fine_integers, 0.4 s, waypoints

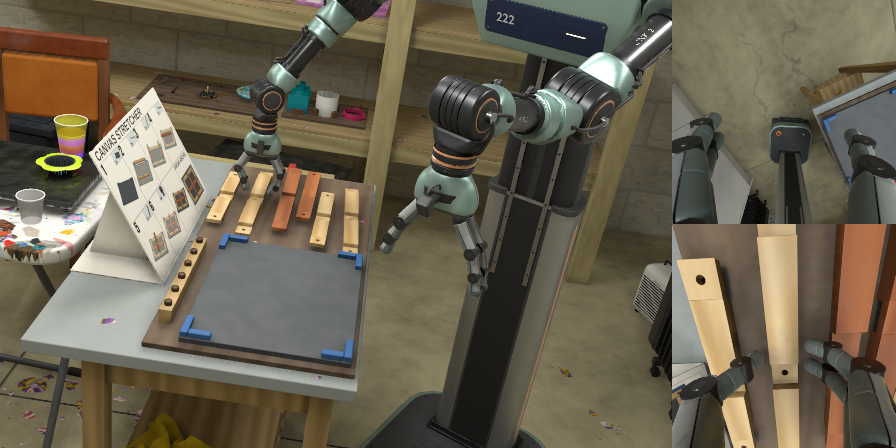R 115 -617 44, 0 0 -100, -49 87 0, 43, tips 0 -31 145, 12 30 147, -12 30 147. L 639 92 340, 0 0 -100, 0 -100 0, 126, tips 0 75 145, 12 -74 147, -12 -74 147. Base. Camera 1587 484 891, -77 -45 -45, -56 82 13
11461,-61745,4443,8024,-30369,-48,4330,0,-3054,14515,1152,2986,14661,-1151,2986,14661,63855,9200,33951,-31399,-9,30,12610,0,7515,14544,1151,-7409,14653,-1152,-7409,14653,0,0,0

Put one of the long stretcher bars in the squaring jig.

11480,-61679,3027,8020,-30364,-24,1570,0,-2467,14522,1152,2410,14671,-1152,2410,14671,63854,9202,33942,-31408,-9,18,12610,0,7516,14543,1151,-7410,14652,-1152,-7410,14652,-2,5,4
